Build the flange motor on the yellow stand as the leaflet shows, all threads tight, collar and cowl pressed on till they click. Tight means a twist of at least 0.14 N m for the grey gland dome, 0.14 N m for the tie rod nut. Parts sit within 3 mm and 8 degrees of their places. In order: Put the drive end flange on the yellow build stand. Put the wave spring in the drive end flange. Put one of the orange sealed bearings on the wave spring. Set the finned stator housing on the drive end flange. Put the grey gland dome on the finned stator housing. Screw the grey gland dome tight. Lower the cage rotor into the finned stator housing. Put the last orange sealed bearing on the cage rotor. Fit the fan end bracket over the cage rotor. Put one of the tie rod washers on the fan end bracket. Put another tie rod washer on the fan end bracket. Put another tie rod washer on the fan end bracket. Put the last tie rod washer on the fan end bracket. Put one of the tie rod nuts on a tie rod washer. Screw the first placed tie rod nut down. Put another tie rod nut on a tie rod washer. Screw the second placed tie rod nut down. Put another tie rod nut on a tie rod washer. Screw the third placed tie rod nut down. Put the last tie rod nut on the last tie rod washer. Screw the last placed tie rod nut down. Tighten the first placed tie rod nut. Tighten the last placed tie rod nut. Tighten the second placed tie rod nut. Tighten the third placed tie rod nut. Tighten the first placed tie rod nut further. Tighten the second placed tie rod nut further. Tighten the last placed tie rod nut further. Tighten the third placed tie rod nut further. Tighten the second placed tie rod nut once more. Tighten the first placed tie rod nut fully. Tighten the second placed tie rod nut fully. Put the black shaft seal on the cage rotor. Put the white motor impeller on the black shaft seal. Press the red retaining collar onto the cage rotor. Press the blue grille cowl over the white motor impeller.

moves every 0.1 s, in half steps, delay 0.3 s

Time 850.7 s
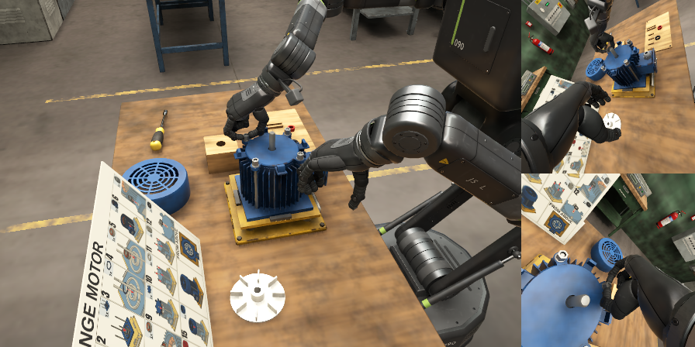C539 R489630439500599511402503480002t518534606i519558608m507545563r489544556l478542551e542568512 L531611375498600503572504431060t515490625i521416626m504416625r487415622l472413609e613602347

hold
hold
hold
hold
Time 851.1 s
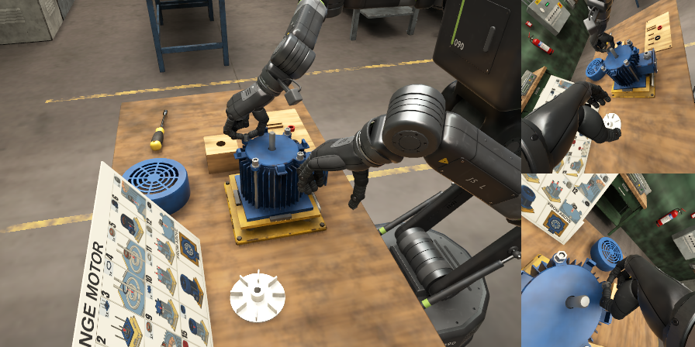C539 R489630439501599510402503481002t518534606i518558608m507545563r489544556l478542551e542568512 L531611375497600503572504431060t515490625i521416626m504416625r487415622l472413609e613602347

R504498500500504500500
R504498500500506500500
R503498498500508500500
R503500498500508500500
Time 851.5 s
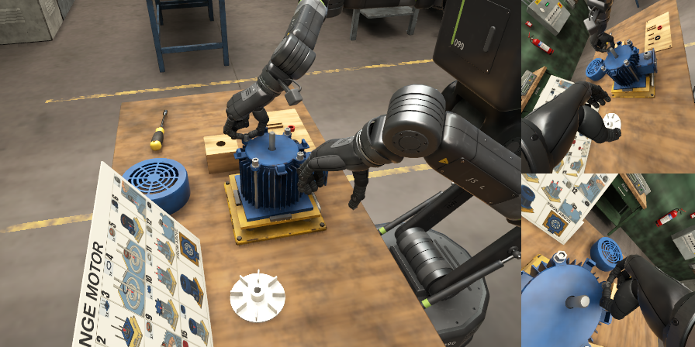C539 R489630439501599510402503481002t519534606i518558608m507545563r489544556l478542551e542568512 L531611375498600503572504431060t515490625i521416626m504416625r487415622l472413609e613602347

hold
hold
hold
R503500498500504500500
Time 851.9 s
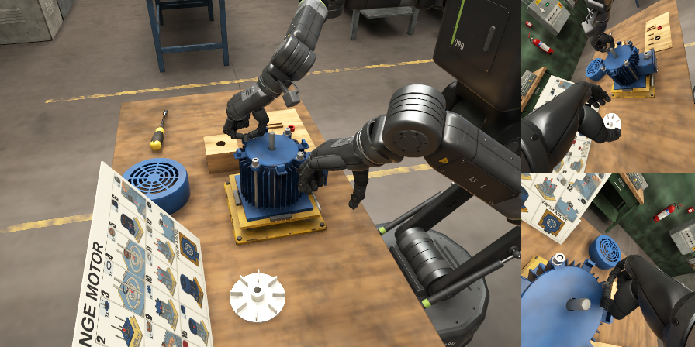C539 R489630439502599511401503487002t518534606i518558608m507545563r489544556l478542551e542568510 L531611375497600503572504431060t515490625i521416626m504416625r487415622l472413609e613602347

R503500498500506500500
R503500498500508500500
hold
R503500498500504500500
